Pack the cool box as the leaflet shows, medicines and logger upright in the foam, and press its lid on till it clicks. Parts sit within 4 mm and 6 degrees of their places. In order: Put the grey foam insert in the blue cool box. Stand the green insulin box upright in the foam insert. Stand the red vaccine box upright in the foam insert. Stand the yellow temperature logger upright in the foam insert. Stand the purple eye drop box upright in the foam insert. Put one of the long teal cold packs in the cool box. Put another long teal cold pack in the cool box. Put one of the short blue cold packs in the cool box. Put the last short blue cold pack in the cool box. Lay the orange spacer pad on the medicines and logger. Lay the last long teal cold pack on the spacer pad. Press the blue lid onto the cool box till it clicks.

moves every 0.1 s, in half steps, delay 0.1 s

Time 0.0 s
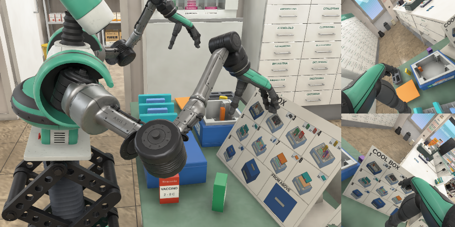C524 R563589459500600500597500526096t515488623i521606624m504606625r487607622l472604602e500580388 L520569577500600500403500474096t515512623i521394624m504394625r487393622l472396602e452584605

hold
L492506512500494500500e484498509
L483514530500486500500e458492524
L470526554500476500500e421482539
L458536577500464500500e384466545
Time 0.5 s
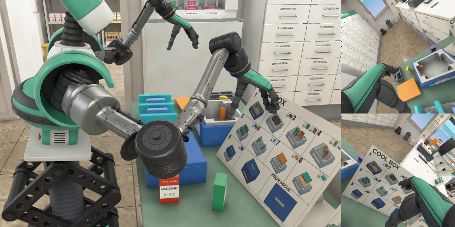C524 R564589459500600500597501526096t515488623i521606624m504606625r487607622l472604602e501580389 L517573583500600500406500465096t515512623i521394624m504394625r487393622l472396602e443582610

L449544590500458500500e370462538
L446546593500456500500
L447550595500456500500
L451548595500456500500
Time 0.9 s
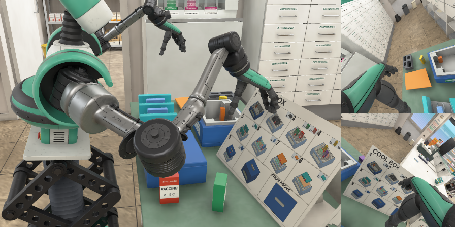C524 R563589460500600500597501526096t515488623i521606624m504606625r487607622l472604602e500580388 L506583602500600500422500438096t515512623i521394624m504394625r487393622l472396602e417574616

R500498500 L451548593500456500500e388406490
L449546594500456500500
L445546596500456500500
L445546596502456499500
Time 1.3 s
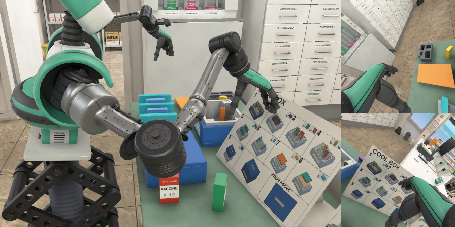C524 R563588459500600500597500526096t515488623i521606624m504606625r487607622l472604602e500580388 L495593622500600500445500416096t515512623i521394624m504394625r487393622l472396602e397555612

L444548594502456499500
L444548590500456500500
L442550589501454502500
L438552586501454502500
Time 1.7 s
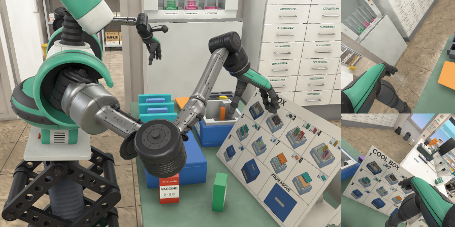C524 R563589459500600500597500526096t515488623i521606624m504606625r487607622l472604602e500580388 L485602639501600499471500404096t515512623i521394624m504394625r487393622l472396602e392549609

L434552581501452502500
L430552577502452499500
L427552576502452499500
L426552574501452502500
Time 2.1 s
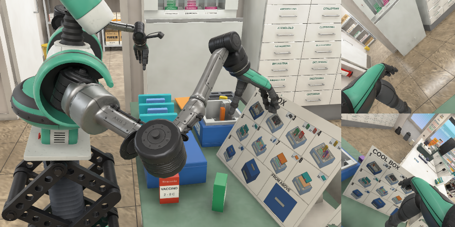C524 R563589460500600500597500526096t515488623i521606624m504606625r487607622l472604602e500580388 L469615658501600500510500400096t515512623i521394624m504394625r487393622l472396602e391547608

L424554570501452502500
L420554570501452502500
L420552570501450502500
L421552567500450500500
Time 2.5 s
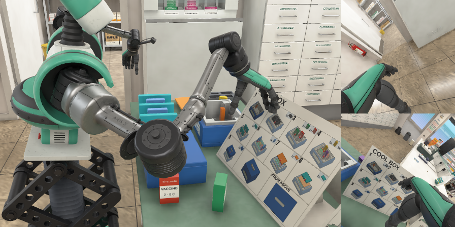C524 R563589460500600500597500526096t515488623i521606624m504606625r487607622l472604602e500580388 L455624672500600500540500408096t515512623i521394624m504394625r487393622l472396602e392549609

L423554566502452499500
L421556567501452502500
L423554566501452502500
L426552565501452502500
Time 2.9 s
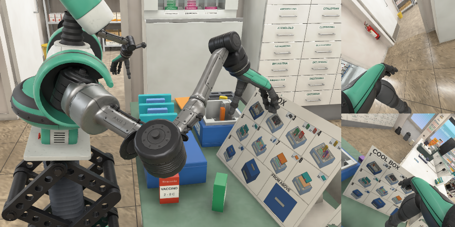C524 R563589459500600500597500526096t515488623i521606624m504606625r487607622l472604602e500580388 L438636686500600500570500428096t515512623i521394624m504394625r487393622l472396602e396556612

L438542553501460502500
L456532538501472502500
L475518522502484499500
hold
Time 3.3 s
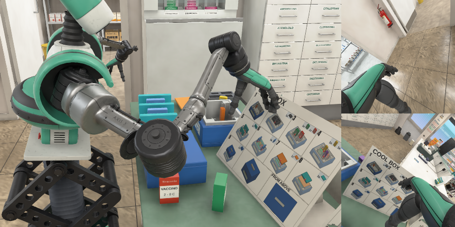C524 R563589460500600500597500526096t515488623i521606624m504606625r487607622l472604602e500580388 L426645697500600500586500449096t515512623i521394624m504394625r487393622l472396602e404569615

L498500501
L500498500501500502500
hold
L502500499
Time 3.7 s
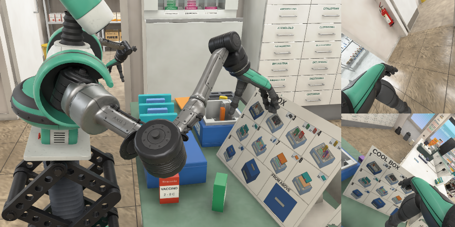C524 R563589459500600500597500526096t515488623i521606624m504606625r487607622l472604602e500580388 L426645697500600500587500450096t515512623i521394624m504394625r487393622l472396602e404570615

hold
Lm500502500
Li498500500m500519499r500511501l500502501
Li496500500m500544485r500542494l502524507
Li495500500m501554462r502563467l506554496
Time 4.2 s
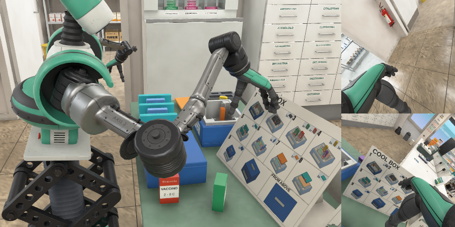C524 R563589460500600500597500526096t515488623i521606624m504606625r487607622l472604602e500580388 L426645697500600500587500450091t515512623i519394624m504418622r487412622l472404606e404570615

Lm502539457r503549448l507560468
Li498500500m501516471l504536455
Lm501503489l501509466
Lm501501494r500500496l500499488
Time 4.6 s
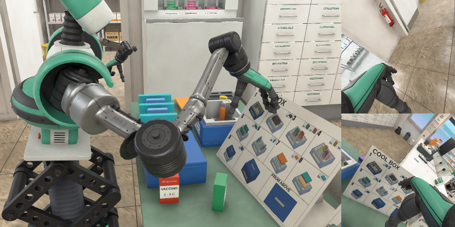C524 R563589460500600500597500526096t515488623i521606624m504606625r487607622l472604602e500580388 L426645697500600500587500450071t515512623i515395624m506457580r490461572l478463569e404570615

Lm500500495r500499495l501499495
R499492498e499490498 L497492499l501499497
R497474499e493468494 L497478499e495480498
R497456499e489446494 L500460500501500497500l500500499e495468498
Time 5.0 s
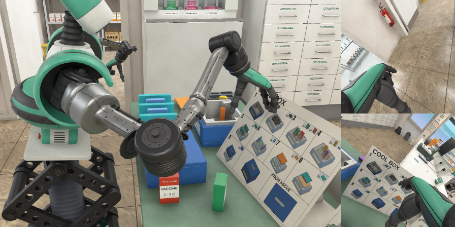C524 R563588459499600500597501526096t515488623i521606624m504606625r487607622l472604602e500580388 L425644697500600500586500450072t515512623i515394624m506456574r490460566l479461560e404569615

R497448499501500497500e487436495 L500452500e497464497
R497458499e489444496 L497456499500500500500e499470498
R503470501500500500500e491456500 L499468498e499480498
L502484499
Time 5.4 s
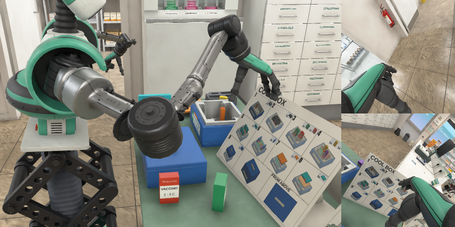C524 R563577459500600500597500526096t515488623i521606624m504606625r487607622l472604602e498566388 L426633697501600501586500450072t515512623i515394624m506456574r490460566l479461560e403561614

L498498501499500503500
hold
R500496500500500500500
hold
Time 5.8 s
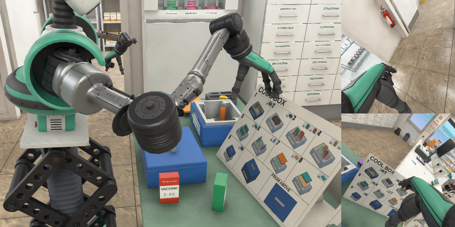C524 R563577460500600500597500526096t515488623i521606624m504606625r487607622l472604602e498565388 L425633697500600500586500450072t515512623i515394624m506456574r490460566l479461560e403562614

L499498498
B499500495
B496501482
B492501466
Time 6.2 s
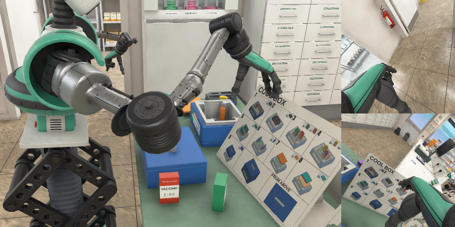C524 R562577457500600500597500524096t515488623i521606624m504606625r487607622l472604602e495565386 L430633697500600500585500448072t515512623i515394624m506456574r490460566l479461560e405561614

B488502452
B485503441
B483503432
B483503428
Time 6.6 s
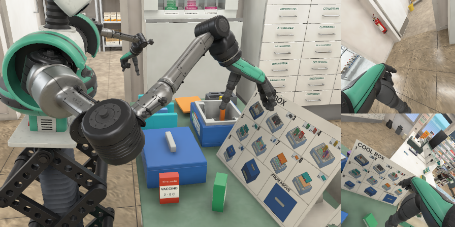C524 R552577436500600500599500510096t515488623i521606624m504606625r487607622l472604602e479565378 L453633693500600500577500437072t515512623i515394624m506456574r490460566l479461560e416561615

R500500500 B483504428
B484504432
B486502440
B489502452
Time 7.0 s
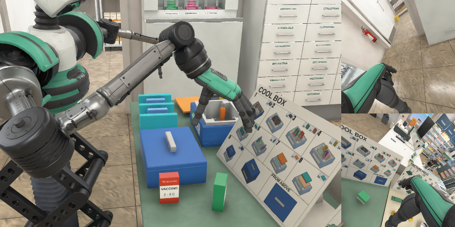C524 R532577411500600500599500490096t515488623i521606624m504606625r487607622l472604602e448565368 L487633681500600500563500422072t515512623i515394624m506456574r490460566l479461560e435561613

B492501467
B495501483
B498501489
B498504482
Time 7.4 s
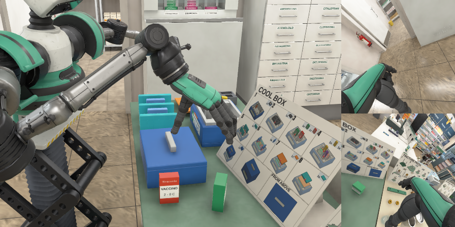C524 R522577401500600500598500481096t515488623i521606624m504606625r487607622l472604602e431565365 L501633674500600500556500417072t515512623i515394624m506456574r490460566l479461560e445561610

B497507467
B496511453
B496514442
B495516434
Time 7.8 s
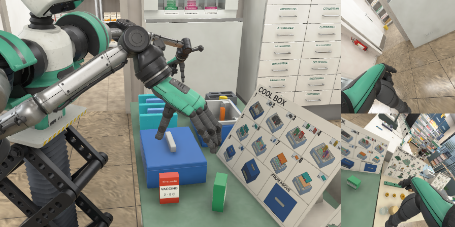C524 R511577392500600500596500471096t515488623i521606624m504606625r487607622l472604602e421565366 L520633667500600500547500412072t515512623i515394624m506456574r490460566l479461560e455561609

B494517429
B494517428
B495515432
B495513441
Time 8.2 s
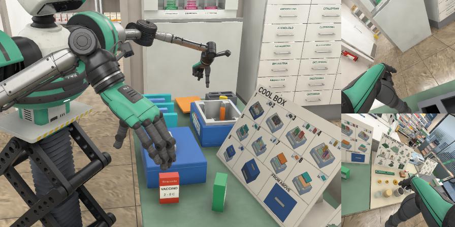C524 R489577380500600500588500452096t515488623i521606624m504606625r487607622l472604602e395565372 L553633647500600500528500404072t515512623i515394624m506456574r490460566l479461560e477561603

B496511452
B497508466
B499504483
hold
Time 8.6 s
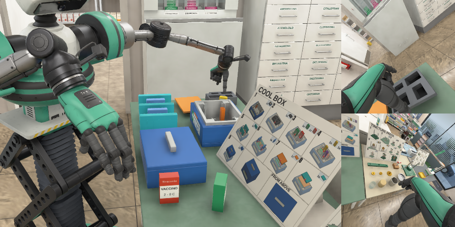C524 R474577375500600500581500441096t515488623i521606624m504606625r487607622l472604602e377565380 L572633631500600500515500401072t515512623i515394624m506456574r490460566l479461560e493561596

hold
hold
hold
hold
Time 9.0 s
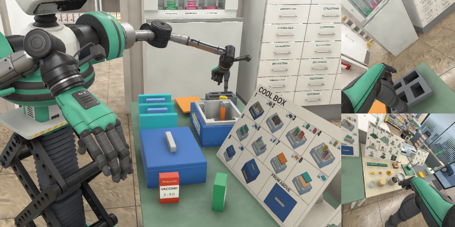C524 R474577374500600500581500441096t515488623i521606624m504606625r487607622l472604602e377565380 L572633631500600500515500401072t515512623i515394624m506456574r490460566l479461560e493561596

hold
L503498497500502500500
L510498489500504500500
L519498478499508498500
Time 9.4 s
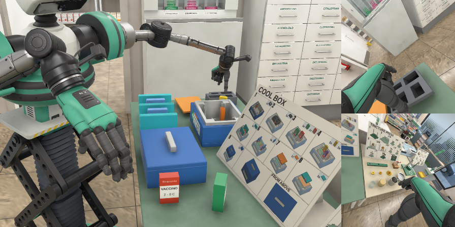C524 R474577374500600500581500441096t515488623i521606624m504606625r487607622l472604602e377565380 L572633630500600500514500401072t515512623i515394624m506456574r490460566l479461560e493561596

L528496470499510498500
L532492465501514497500e507528490
L535490462500514496500
L534490464500514496500e503536488
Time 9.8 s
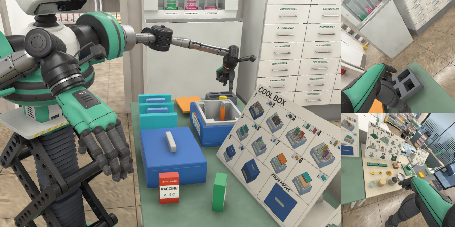C524 R474577374500600500581500441096t515488623i521606624m504606625r487607622l472604602e377565380 L579632623502600500505500400072t515512623i515394624m506456574r490460566l479461560e495567594

L531484468501512493500e504542485
L523486478502508495500e501546484
L516484491502504495500e501542482
L505492502500500496500e499548483
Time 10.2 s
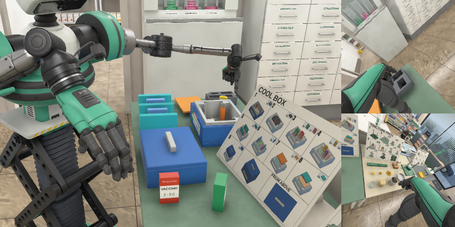C524 R474577374500600500581500441096t515488623i521606624m504606625r487607622l472604602e377565380 L584629618505600500498500400072t515512623i515394624m506456574r490460566l479461560e496576590

L496492515501496497500e495544485
L481502526502492499500e492546484
L471506533501488502500e491542484
L462512537500486504500e489538485
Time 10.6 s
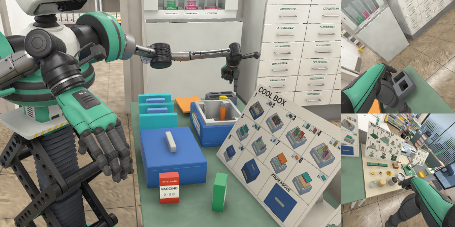C524 R474577374500600500581500441096t515488623i521606624m504606625r487607622l472604602e377565380 L582628623506600501504500400072t515512623i515394624m506456574r490460566l479461560e494585587

L458518537501486506500e490536487
L459516535501486506500e489530490
L461516529501488506500e491524491
L468516521500490504500
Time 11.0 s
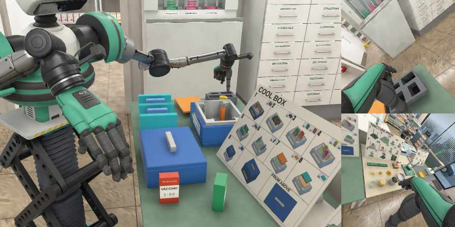C524 R474577374500600500581500441096t515488623i521606624m504606625r487607622l472604602e377565380 L573632630502600500513500401072t515512623i515394624m506456574r490460566l479461560e492591585

L480510514499494503500e495510494
L490504507
L496500502501498502500
hold
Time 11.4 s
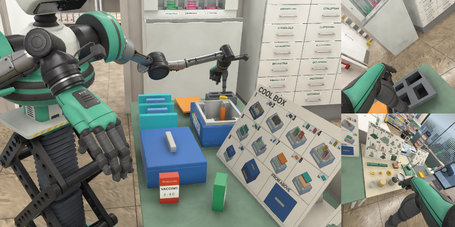C524 R474577374500600500581500441096t515488623i521606624m504606625r487607622l472604602e377565380 L570633632501600500516500401072t515512623i515394624m506456574r490460566l479461560e491593584

hold
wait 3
L501498497
hold
hold
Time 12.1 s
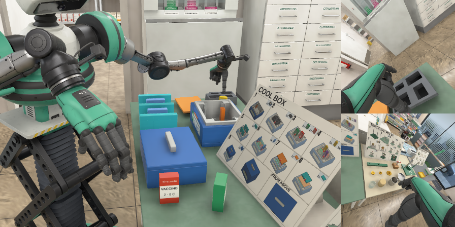C524 R474577374500600500581500441096t515488623i521606624m504606625r487607622l472604602e377565380 L570633632500600500517500401072t515512623i515394624m506456574r490460566l479461560e491593584

L500502500
L503514497500502500500t500497501i500503501
L506530493500504500500t500491502i500508502m500500498r500500498l500500498
L505538491t500497501i500502501m501500500r500499500l500500499
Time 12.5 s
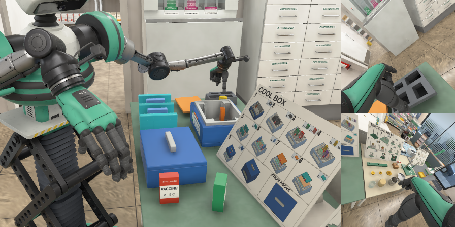C524 R474577374500600500581500441096t515488623i521606624m504606625r487607622l472604602e377565380 L570636631500600500515500401066t515509624i515398625m506456573r490460565l479461559e492593583

L504540494t500501500m500500501r500500501l500500501
L503536497t500504499i500496499l500500501
L501530497t500497500i500505500
L500518500t500494500i500507501
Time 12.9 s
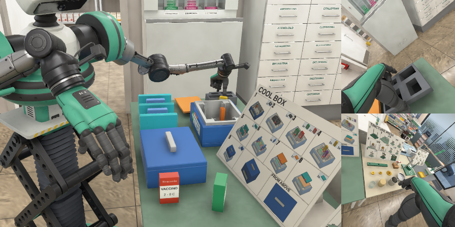C524 R474577374500600500581500441096t515488623i521606624m504606625r487607622l472604602e377565380 L571643630500600500515500401068t515509624i515397625m506456574r490460566l479461560e492595582

L498508501i500507500
L500502500t500495500i500506500
Lt500494501i500506501
Lt500481502i500517502m500500497r500500498l500500498
Lt501470501i501529501r500500497l501500497
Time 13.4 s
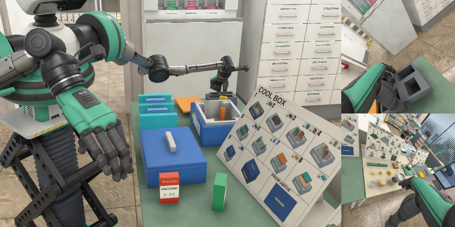C524 R474577374500600500581500441096t515488623i521606624m504606625r487607622l472604602e377565380 L571645630500600500515500401058t515503624i515405625m506456574r490460566l479461560e492595581

Lt501467500i502532500m501500497r500500497
Lt501467499i502533499m501500497r500500497l501499497
Lm500500497r500500497
Lm500500497r500500497l500500498
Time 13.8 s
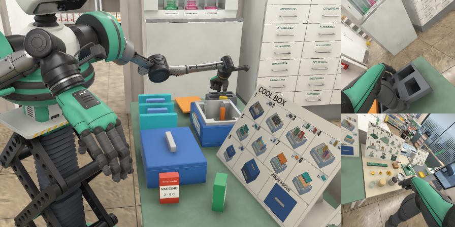C524 R474577374500600500581500441096t515488623i521606624m504606625r487607622l472604602e377565380 L571645630500600500515500401055t515501625i515405626m507456570r490460562l479460556e492595581

L500496500t502468499m500500497r500500497l500500498
L500478500
L500452500m500500497r500499497l500499498
L499420498500502500500
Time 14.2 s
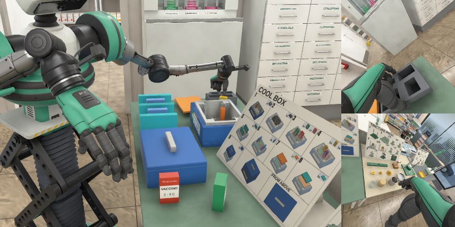C524 R474577374500600500581500441096t515488623i521606624m504606625r487607622l472604602e377565380 L571643630500600500515500401055t515501625i515405626m506456567r491460559l479460554e492595581

L497400493500506500500
L494396472498516501500m500499498r499499499l500499499
L490408450496530502500
L487434424497544503500
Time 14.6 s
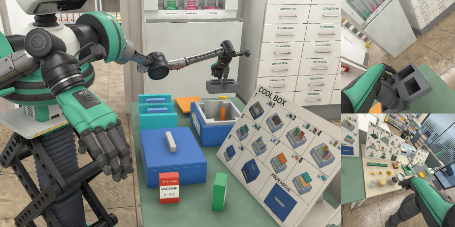C524 R474577374500600500581500441096t515488623i521606624m504606625r487607622l472604602e377565380 L571624628501600500509500400055t515501625i515405626m506456564r490459557l478459552e490593585

L483458406495554504500r500498499
L483474396495558504500e463532506
L484480395495560504500
L482484394496560506500
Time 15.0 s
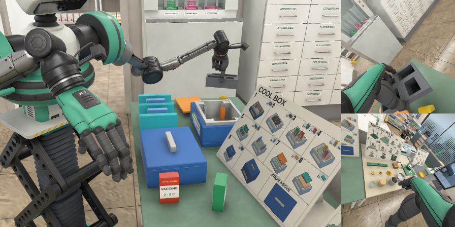C524 R474577374500600500581500441096t515488623i521606624m504606625r487607622l472604602e377565380 L567614609499600499474498403056t515501625i515405626m506455563r490457556l478458551e483599586

L482484394496560506500
L482484394496560506500
L483484391496560506500
L483484391496560506500e499502498
